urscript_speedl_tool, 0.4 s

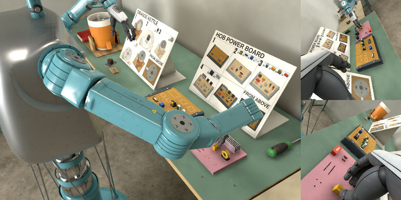R 179 750 744, 0 100 0, -48 0 87, 20, tips 15 30 124, 23 64 125, 6 64 125. L -174 546 1246, 0 100 0, -80 0 59, 96, tips 15 12 123, 21 -106 124, 4 -106 125. Base. Camera 808, -5 60 80, 100 8 0

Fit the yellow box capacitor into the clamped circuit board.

speedl(in_tool([-0.005, -0.002, 0.039, 0.01, 0.01, 0.05]), a=5) # right
rq_move(202) # right
set_thumb([0.000, 0.000, 0.000]) # right
set_index([0.000, 0.000, 0.000]) # right
set_middle([0.000, 0.000, 0.000]) # right
speedl(in_tool([0.000, 0.000, 0.000, 0.00, 0.00, 0.00]), a=5) # left
rq_move(0) # left
set_thumb([0.000, 0.000, 0.000]) # left
set_index([0.000, 0.000, 0.000]) # left
set_middle([0.000, 0.000, 0.000]) # left
set_base([0.000, 0.000, 0.000])
